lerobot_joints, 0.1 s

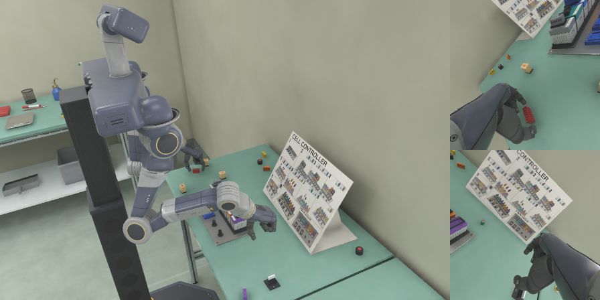R joints -7 -19 42 122 34 -76 -34, 329 -318 142, 0 0 -100, 100 9 0, 32, tips 15 14 124, 15 79 125, 6 44 74, -10 40 66, -21 39 59. L joints 11 -5 43 91 41 -84 -86, 310 364 23, 0 0 -100, -88 48 0, 31, tips 15 -15 124, 15 -79 125, 7 -43 74, -10 -40 66, -21 -39 59. Torso joints 680. Base. Camera -68 -1171 986, 29 82 -49, 92 -38 -9
{"right_j1.pos": -6.9, "right_j2.pos": -18.8, "right_j3.pos": 41.7, "right_j4.pos": 121.8, "right_j5.pos": 33.8, "right_j6.pos": -76.0, "right_j7.pos": -33.8, "right_grip.pos": 33, "right_thumb_x.pos": 14.8, "right_thumb_y.pos": 14.4, "right_thumb_z.pos": 124.2, "right_index_x.pos": 14.9, "right_index_y.pos": 79.0, "right_index_z.pos": 125.1, "right_middle_x.pos": 6.2, "right_middle_y.pos": 43.7, "right_middle_z.pos": 74.0, "right_ring_x.pos": -9.9, "right_ring_y.pos": 40.3, "right_ring_z.pos": 65.9, "right_little_x.pos": -21.0, "right_little_y.pos": 39.0, "right_little_z.pos": 59.5, "left_j1.pos": 10.8, "left_j2.pos": -5.5, "left_j3.pos": 43.4, "left_j4.pos": 91.5, "left_j5.pos": 40.7, "left_j6.pos": -83.6, "left_j7.pos": -85.7, "left_grip.pos": 33, "left_thumb_x.pos": 15.1, "left_thumb_y.pos": -14.6, "left_thumb_z.pos": 124.2, "left_index_x.pos": 14.8, "left_index_y.pos": -79.0, "left_index_z.pos": 125.3, "left_middle_x.pos": 6.6, "left_middle_y.pos": -43.0, "left_middle_z.pos": 73.6, "left_ring_x.pos": -10.0, "left_ring_y.pos": -40.3, "left_ring_z.pos": 66.0, "left_little_x.pos": -21.5, "left_little_y.pos": -38.8, "left_little_z.pos": 59.5, "t1.pos": 680.3, "forward.pos": 0.0, "left.pos": 0.0, "turn_left.pos": 0.0}

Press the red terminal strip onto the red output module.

{"right_j1.pos": -6.9, "right_j2.pos": -18.8, "right_j3.pos": 41.7, "right_j4.pos": 121.8, "right_j5.pos": 33.8, "right_j6.pos": -76.0, "right_j7.pos": -33.8, "right_grip.pos": 33, "right_thumb_x.pos": 14.9, "right_thumb_y.pos": 13.9, "right_thumb_z.pos": 124.2, "right_index_x.pos": 15.0, "right_index_y.pos": 78.6, "right_index_z.pos": 125.0, "right_middle_x.pos": 6.2, "right_middle_y.pos": 43.7, "right_middle_z.pos": 74.1, "right_ring_x.pos": -9.9, "right_ring_y.pos": 40.3, "right_ring_z.pos": 65.2, "right_little_x.pos": -20.7, "right_little_y.pos": 39.0, "right_little_z.pos": 59.5, "left_j1.pos": 10.8, "left_j2.pos": -5.5, "left_j3.pos": 43.4, "left_j4.pos": 91.5, "left_j5.pos": 40.7, "left_j6.pos": -83.6, "left_j7.pos": -85.7, "left_grip.pos": 20, "left_thumb_x.pos": 15.1, "left_thumb_y.pos": -24.6, "left_thumb_z.pos": 124.2, "left_index_x.pos": 14.8, "left_index_y.pos": -69.0, "left_index_z.pos": 125.3, "left_middle_x.pos": 6.6, "left_middle_y.pos": -43.4, "left_middle_z.pos": 73.4, "left_ring_x.pos": -10.0, "left_ring_y.pos": -40.4, "left_ring_z.pos": 65.9, "left_little_x.pos": -21.2, "left_little_y.pos": -38.8, "left_little_z.pos": 59.6, "t1.pos": 680.3, "forward.pos": 0.0, "left.pos": 0.0, "turn_left.pos": 0.0}
